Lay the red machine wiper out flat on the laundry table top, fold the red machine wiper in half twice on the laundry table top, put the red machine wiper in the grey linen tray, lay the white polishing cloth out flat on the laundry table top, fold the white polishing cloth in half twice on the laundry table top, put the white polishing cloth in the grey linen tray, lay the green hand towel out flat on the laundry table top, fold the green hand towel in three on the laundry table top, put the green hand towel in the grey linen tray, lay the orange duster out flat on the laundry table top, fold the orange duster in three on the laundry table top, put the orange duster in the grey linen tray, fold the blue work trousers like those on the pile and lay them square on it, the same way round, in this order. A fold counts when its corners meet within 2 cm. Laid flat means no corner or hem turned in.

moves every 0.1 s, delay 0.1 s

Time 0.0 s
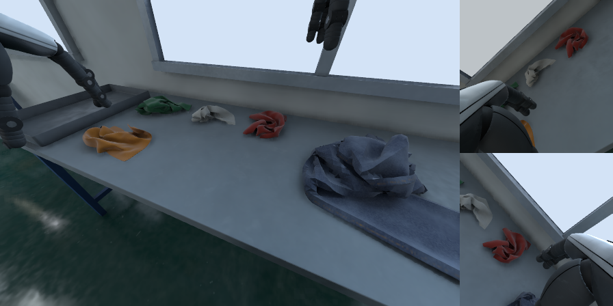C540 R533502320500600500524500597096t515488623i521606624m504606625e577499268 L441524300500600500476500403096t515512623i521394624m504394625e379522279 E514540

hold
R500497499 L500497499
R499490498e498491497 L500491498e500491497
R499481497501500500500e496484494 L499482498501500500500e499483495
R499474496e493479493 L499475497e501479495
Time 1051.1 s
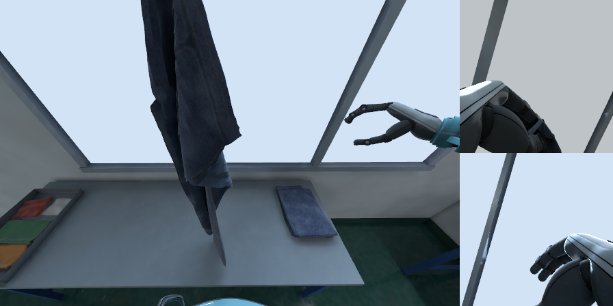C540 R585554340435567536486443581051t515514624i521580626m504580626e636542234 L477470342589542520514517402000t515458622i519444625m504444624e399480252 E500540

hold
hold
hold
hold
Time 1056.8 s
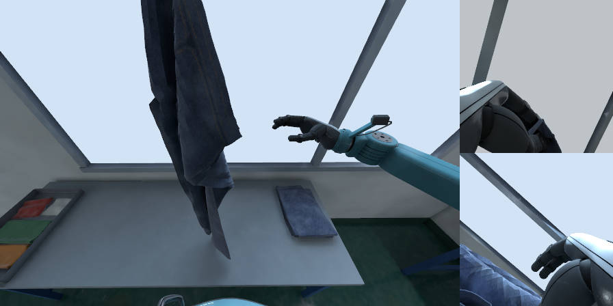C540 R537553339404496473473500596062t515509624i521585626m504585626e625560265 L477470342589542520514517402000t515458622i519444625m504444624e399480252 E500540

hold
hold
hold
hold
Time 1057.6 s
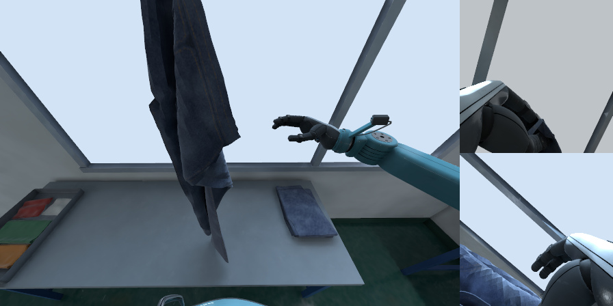C540 R537553339404496473473500596062t515509624i521585626m504585626e625560265 L477470342589542520514517402000t515458622i519444625m504444624e399480252 E500540

hold
hold
hold
hold
hold
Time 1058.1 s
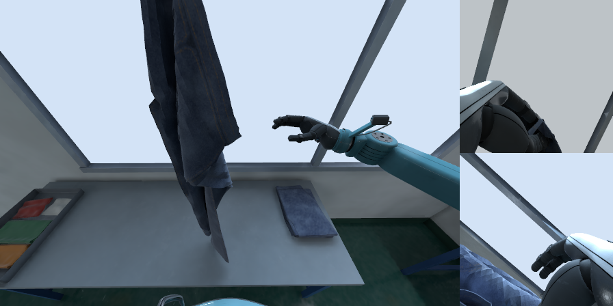C540 R537553339404496473473500596062t515509624i521585626m504585626e625560265 L477470342589542520514517402000t515458622i519444625m504444624e399480252 E500540

hold
hold
hold
hold
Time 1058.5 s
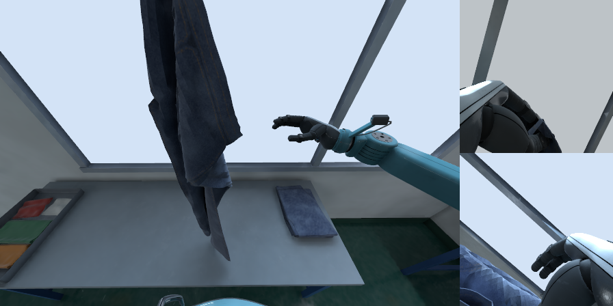C540 R537553339404496473473500596062t515509624i521585626m504585626e625560265 L477470342589542520514517402000t515458622i519444625m504444624e399480252 E500540

hold
hold
hold
hold
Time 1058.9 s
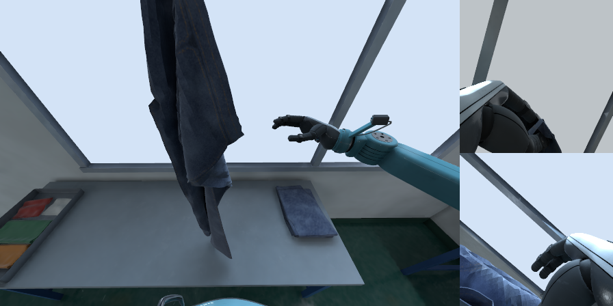C540 R537553339404496473473500596062t515509624i521585626m504585626e625560265 L477470342589542520514517402000t515458622i519444625m504444624e399480252 E500540

hold
hold
hold
hold
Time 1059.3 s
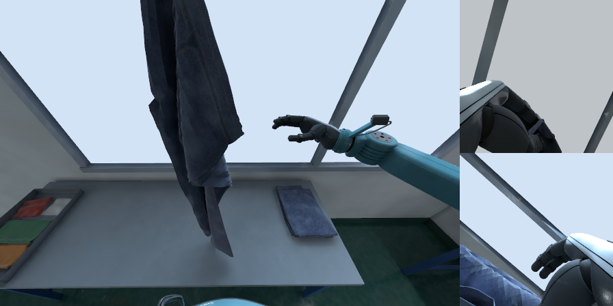C540 R537553339404496473473500596062t515509624i521585626m504585626e625560265 L477470342589542520514517402000t515458622i519444625m504444624e399480252 E500540

hold
hold
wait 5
R486498496500498500500m500499500e495507505
R471495493500496500500e489512512
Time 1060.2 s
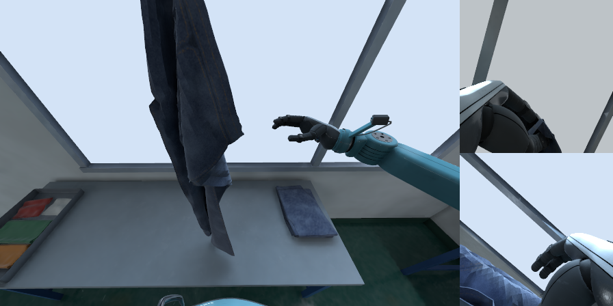C540 R536553339404496473473500596062t515509624i521585626m504585626e624561266 L477470342589542520514517402000t515458622i519444625m504444624e399480252 E500540

R464494493500495500500t500504500i500498500m500498500e486513516
R464493494500495500500t500502500e484512518
R465493492500494500500t500503500e483512518
R467493491500495500500t500507500i500495500m500497500e483510517
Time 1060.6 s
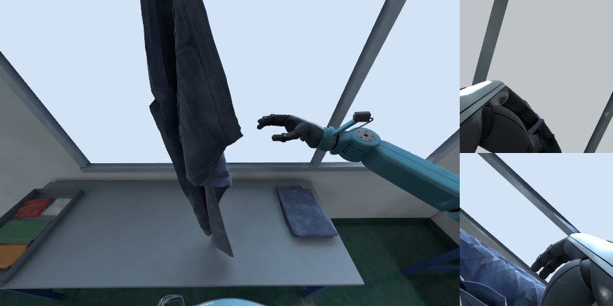C540 R523551336406496467467500594058t515511625i521584626m504584626e619565271 L477470342589542520514517402000t515458622i519444625m504444624e399480252 E500540

R472495491500497500500t500501500i500499500m500499500
R477497492t500505500i500496500m500497500
R480499492t500498500i500501500m500499500
R480499491t500499500i500499500
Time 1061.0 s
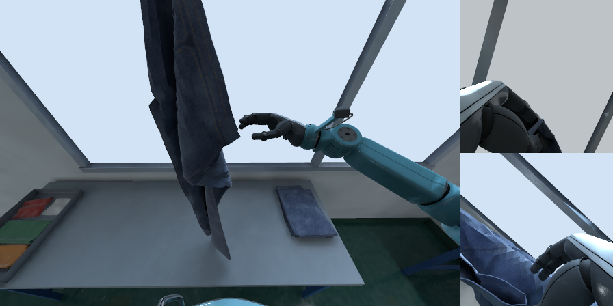C540 R511549332408496462462501593052t515514625i521581626m504582626e614567277 L477470342589542520514517402000t515458622i519444625m504444624e399480252 E500540

R481500491
R483499492
R489499495
hold
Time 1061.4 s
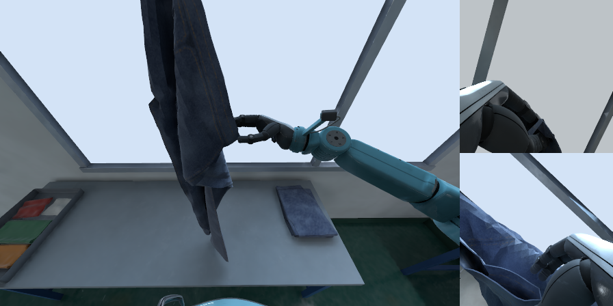C540 R503549329408496462462501593052t515513625i521580626m504581626e612566280 L477470342589542520514517402000t515458622i519444625m504444624e399480252 E500540

hold
Rt500502500i500497500m500497500
Rt500505500i500495500m500494500
Ri500495500
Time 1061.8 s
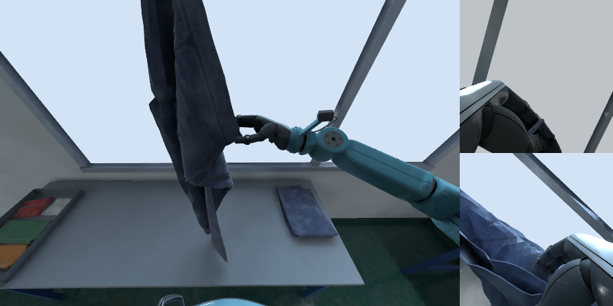C540 R502549328408496462462500593051t515514625i521579626m504580626e612566280 L477470342589542520514517402000t515458622i519444625m504444624e399480252 E500540

Rt500504500m500496500
Rt500505499i500496499m500498499
Rt500501500i500499500m500499500
Rt500503500i500497500m500498500
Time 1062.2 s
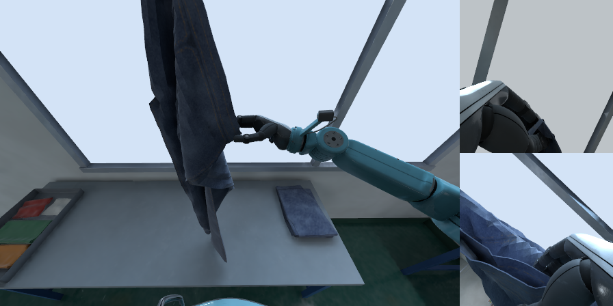C540 R502549329408496462462500593038t515520624i521573625m504574625e612566280 L477470342589542520514517402000t515458622i519444625m504444624e399480252 E500540

Rt501512498i500492499m500495499
Rt500504500i500496500m500495500
Ri500499500m500498500
Rt500506499i500495499m500497500
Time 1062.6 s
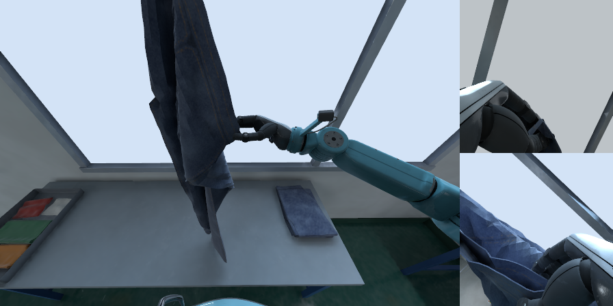C540 R502549329408496462462501593027t516526624i521568625m504569625e612566280 L477470342589542520514517402000t515458622i519444625m504444624e399480252 E500540

Rt501516496i499489497m500495498
Rt501517495i499488497m500494498
Rt500496501i500504501m500501500
Rt500497502i500503502m500499501
